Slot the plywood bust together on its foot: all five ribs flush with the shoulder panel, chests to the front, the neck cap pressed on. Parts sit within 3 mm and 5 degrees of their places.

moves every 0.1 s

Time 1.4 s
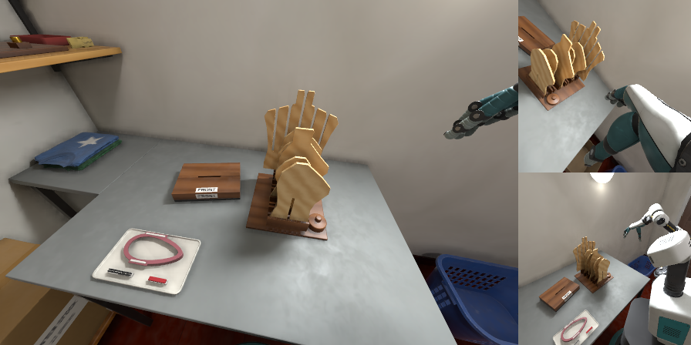C541 R585528302500600500482500598096t515488623i521606624m504606625r487607622l472604602e625526223 E490528

R498497499
R498495499e501502503
R499490498e502497501
R499484498501500500500e502489500
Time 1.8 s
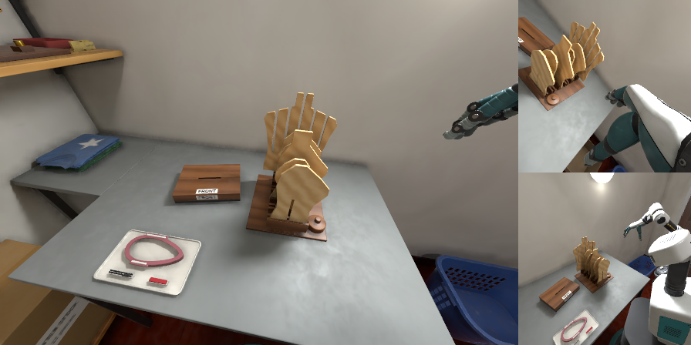C540 R585528303500600500482500598096t515488623i521606624m504606625r487607622l472604602e625527223 E490528

R498478498e502481498
R498474498e500471493
R498470498e494457484
R498471499e494459485
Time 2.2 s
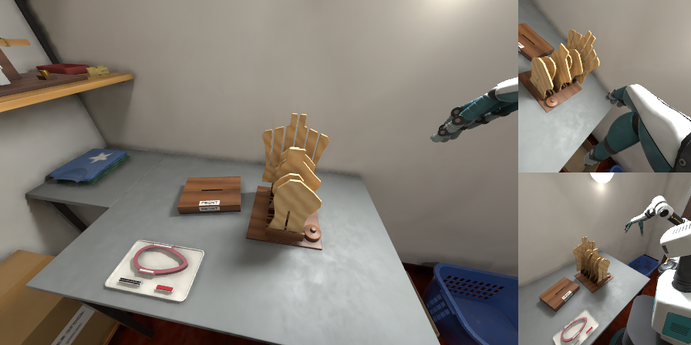C538 R584529308500600500482500598096t515488623i521606624m504606625r487607622l472604602e622524224 E489528

R498472500e496465490
R498477501e502477499
R498477501e503478499
R498475501e500473497
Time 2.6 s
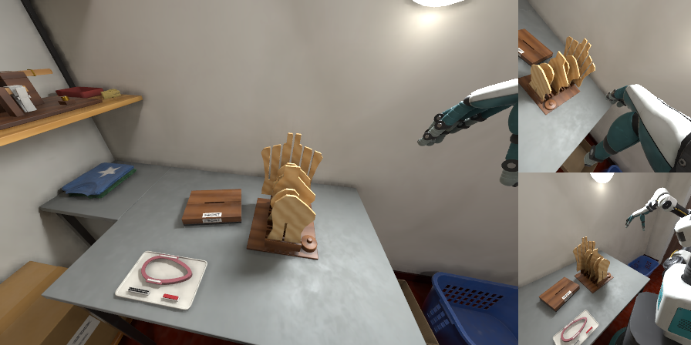C535 R582530314500600500482500598096t515488623i521606624m504606625r487607622l472604602e620520225 E490528

R498474500e499470495
R497476500e502476499
R498475500e501475498
R498477501e502477500
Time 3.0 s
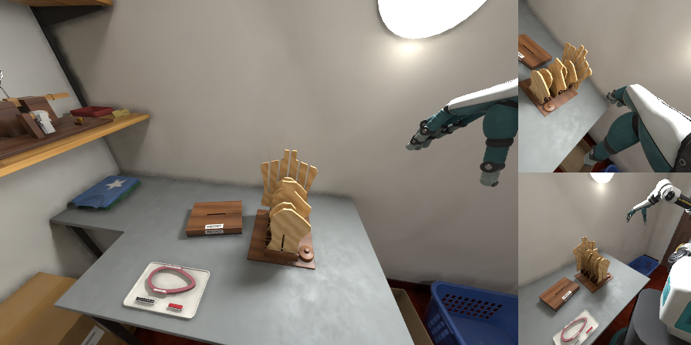C533 R581532318500600500482500598096t515488623i521606624m504606625r487607622l472604602e617517227 E490528

R498476501e500474498
R498477501e500475499
R498477501e500476499
R498479501e502480501
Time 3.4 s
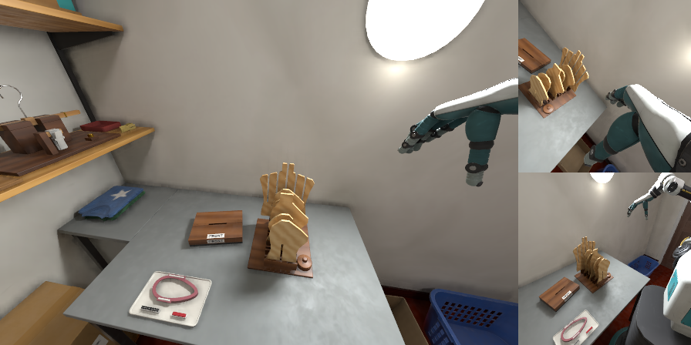C531 R581533322500600500482500598096t515488623i521606624m504606625r487607622l472604602e615515229 E490528

R498479502e502480501
R498479502e502480501
R498479501e501478501
R498481501e503482502
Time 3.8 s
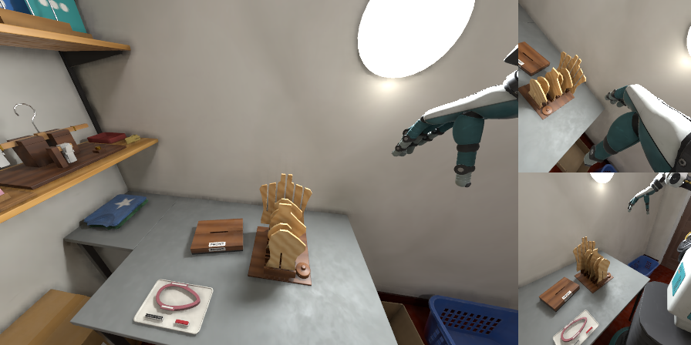C530 R580534326500600500481500598096t515488623i521606624m504606625r487607622l472604602e614513231 E489528

R498485501e508491506
R498491502499500500500e510499508
R498496502
hold
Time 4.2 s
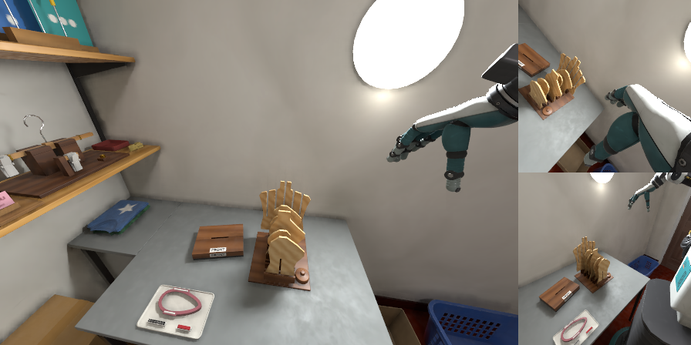C529 R579537328500600499482501598096t515488623i521606624m504606625r487607622l472604602e616515234 E489528

hold
hold
hold
E501500
